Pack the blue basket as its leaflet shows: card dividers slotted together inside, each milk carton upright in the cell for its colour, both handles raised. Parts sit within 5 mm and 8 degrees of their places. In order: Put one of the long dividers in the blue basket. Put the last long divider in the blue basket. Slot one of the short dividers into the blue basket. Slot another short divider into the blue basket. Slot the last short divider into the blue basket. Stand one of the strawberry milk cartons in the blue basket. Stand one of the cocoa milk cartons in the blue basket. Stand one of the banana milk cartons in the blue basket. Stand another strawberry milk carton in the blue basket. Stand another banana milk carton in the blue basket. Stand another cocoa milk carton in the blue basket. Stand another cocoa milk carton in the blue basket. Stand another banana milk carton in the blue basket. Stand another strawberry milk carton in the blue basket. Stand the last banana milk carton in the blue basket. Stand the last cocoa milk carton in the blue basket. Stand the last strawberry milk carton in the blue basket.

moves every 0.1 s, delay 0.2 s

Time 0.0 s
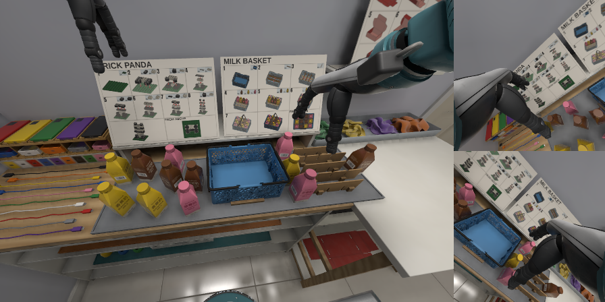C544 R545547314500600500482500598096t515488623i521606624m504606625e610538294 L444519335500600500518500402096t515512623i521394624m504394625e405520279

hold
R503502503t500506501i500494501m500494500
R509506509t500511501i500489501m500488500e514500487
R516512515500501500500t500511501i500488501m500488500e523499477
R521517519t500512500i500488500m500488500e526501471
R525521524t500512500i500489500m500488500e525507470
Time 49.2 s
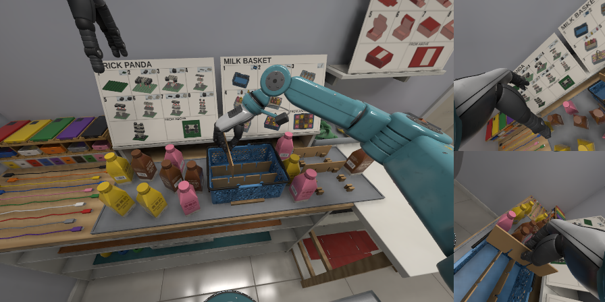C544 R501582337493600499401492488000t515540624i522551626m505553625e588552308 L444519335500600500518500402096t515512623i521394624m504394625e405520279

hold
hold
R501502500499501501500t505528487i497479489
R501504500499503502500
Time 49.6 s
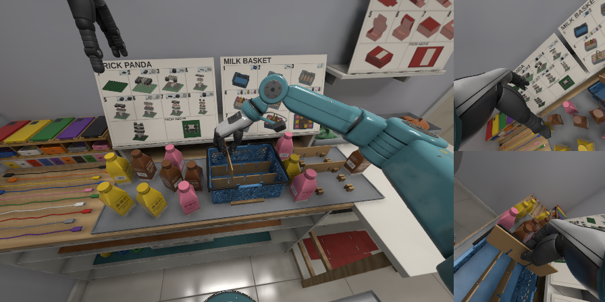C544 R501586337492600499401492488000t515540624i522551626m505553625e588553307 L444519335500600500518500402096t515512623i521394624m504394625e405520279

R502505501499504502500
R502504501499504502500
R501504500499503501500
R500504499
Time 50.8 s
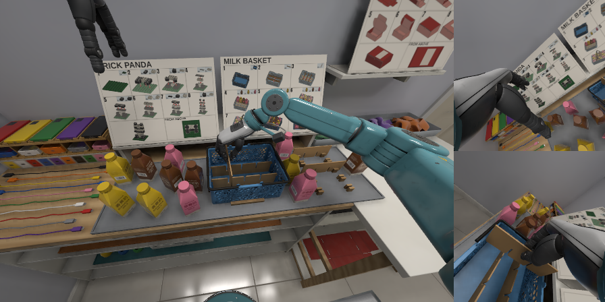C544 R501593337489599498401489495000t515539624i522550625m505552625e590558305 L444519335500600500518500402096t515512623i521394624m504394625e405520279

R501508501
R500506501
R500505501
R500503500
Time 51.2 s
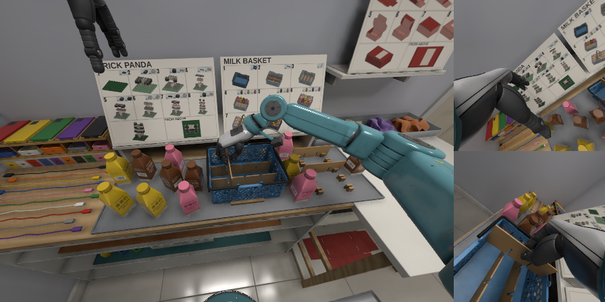C544 R501597337489599498401489495000t515539624i522550625m505552625e590560305 L444519335500600500518500402096t515512623i521394624m504394625e405520279

hold
R500500500
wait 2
R499502499
R498503499500500499500
R498504499
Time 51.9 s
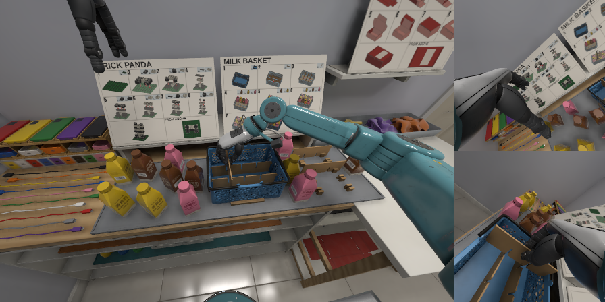C544 R502598337489599498401489495000t515539624i522550625m505552625e590560305 L444519335500600500518500402096t515512623i521394624m504394625e405520279

R499503500
R499504500
R500505500
R500507500
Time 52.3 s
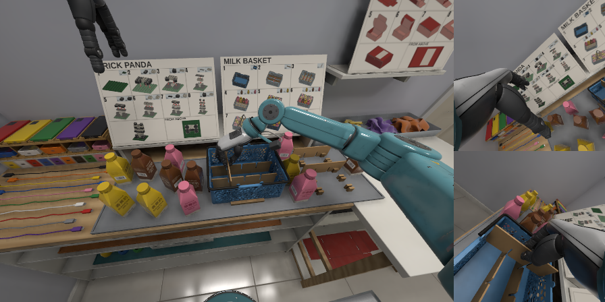C544 R501599337490600498401490495000t515539624i522550625m505552625e590561305 L444519335500600500518500402096t515512623i521394624m504394625e405520279

R500508500
R500509500e501500499
R500508500
R500507500
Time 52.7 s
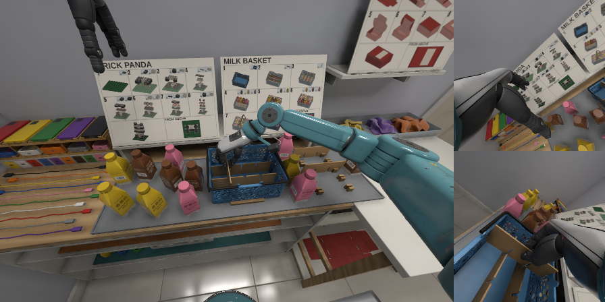C544 R501602337490599498401490495000t515539624i522550625m505552625e590562304 L444519335500600500518500402096t515512623i521394624m504394625e405520279

R500507500
R500505500
R499503500t506528487i497479489m500492497
hold
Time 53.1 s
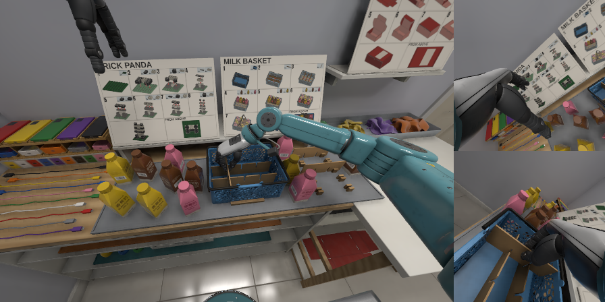C544 R501606337490599498401490495000t515539624i522550625m505552625e590563304 L444520335500600500518500402096t515512623i521394624m504394625e405520279

hold
hold
R500501501501500501500
R501502501
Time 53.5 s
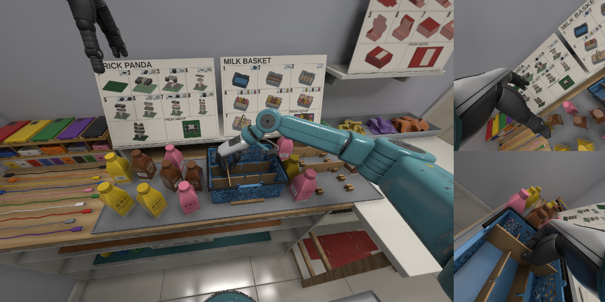C544 R501606337490599498401490495000t516539624i522550625m505552625e589563304 L444520335500600500518500402096t515512623i521394624m504394625e405520279

R501502501501500501500
R500502501
R500504501
R500505501
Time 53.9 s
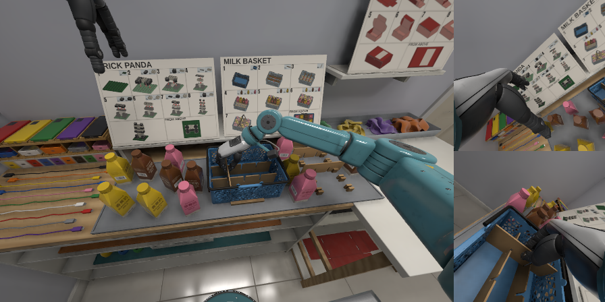C544 R501607337489599499401489494000t516539624i522550625m505552625e590564304 L444520335500600500518500402096t515512623i521394624m504394625e405520279

R500506501
R500507500
R501507500
R501507500
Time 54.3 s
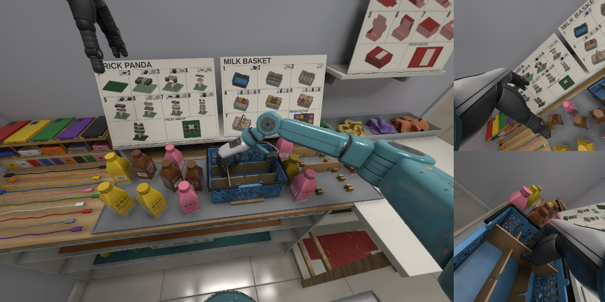C544 R501609337489599499401489495000t516539624i522550625m505552625e590565304 L444520335500600500518500402096t515512623i521394624m504394625e405520279

R500506500
R499506500
R499506500
R500507500
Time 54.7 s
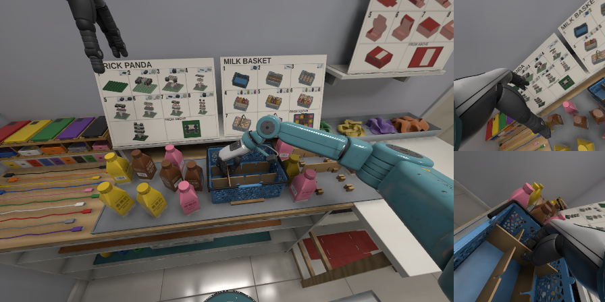C544 R501611337489599499401489495000t516539624i522550625m505552625e590566303 L444520335500600500518500402096t515512623i521394624m504394625e405520279

R501506500
R500505500
R500503500
R501502500
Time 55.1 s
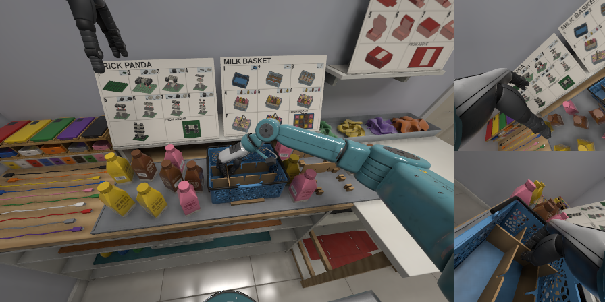C544 R501614337489599499401489495000t516539624i522550625m505552625e589567303 L444520335500600500518500402096t515512623i521394624m504394625e405520279

hold
hold
hold
R500503500t502515495i498489495m500496498
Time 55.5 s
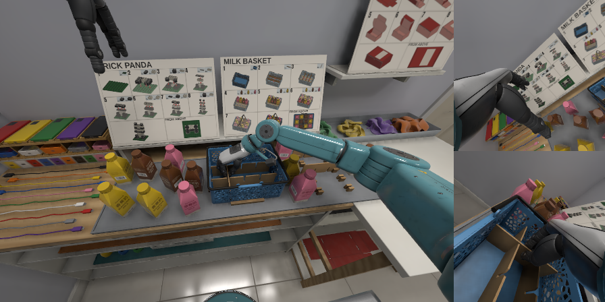C544 R501615337489599499401489495000t516539624i521550625m505552625e590567303 L444520335500600500518500402096t515512623i521394624m504394625e405520279

Rt500501500i500499500m500499500
R500503500t500499500i500501500m500501500
Rt501499500i501501500m500502500
R500497500t501498500i501505501m500502500
R500489499t500499499i500504500m500503500
R500479500t500493499i500513500m500509500
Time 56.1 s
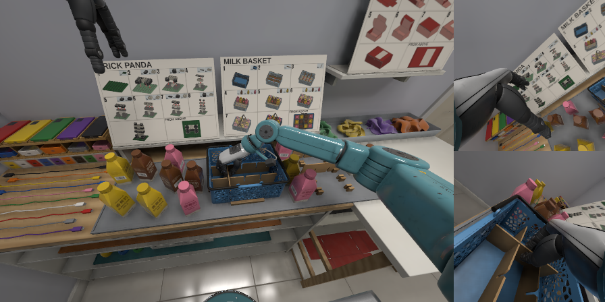C544 R501615337489599499401489495001t515536625i521551626m504554626e589568303 L444520335500600500518500402096t515512623i521394624m504394625e405520279

R500472500t500491499i500516498m500509500
R500470500t500494500i500512498
R500473500t500499501i500505500
R500479500i500499501e502487503
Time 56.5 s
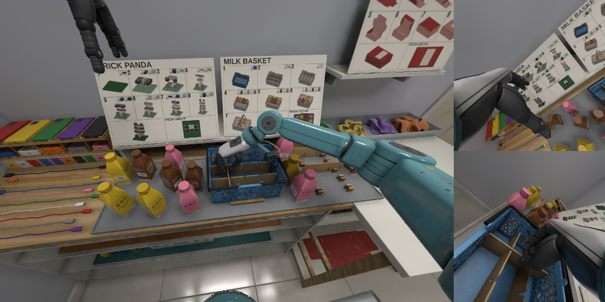C544 R501606337489599499401489495018t516529624i521562625m504562626e590564303 L444520335500600500518500402096t515512623i521394624m504394625e405520279

R500486500t500502500
R500493500
hold
hold
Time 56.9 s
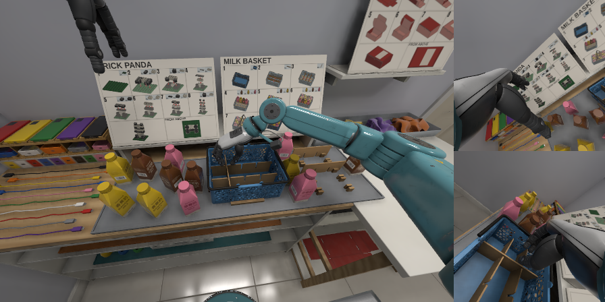C544 R501598337489599499401489495019t516530625i521564626m504564626e591559305 L444520335500600500518500402096t515512623i521394624m504394625e405520279

hold
R502492500
R503482499
R506471500
R508466501500501500500
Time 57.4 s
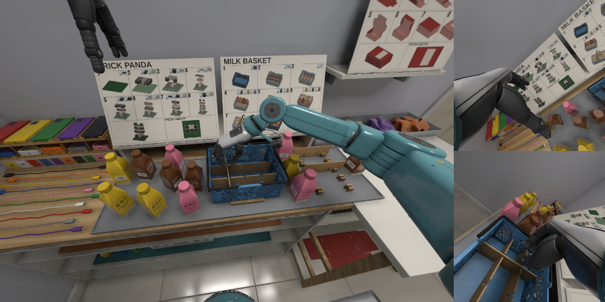C544 R501596337489599499401489495018t516530624i521563626m504564626e591559305 L444520335500600500518500402096t515512623i521394624m504394625e405520279

R514470502500505500500
R521478503500510500500
R530489504500514500500
R536498503500516499500
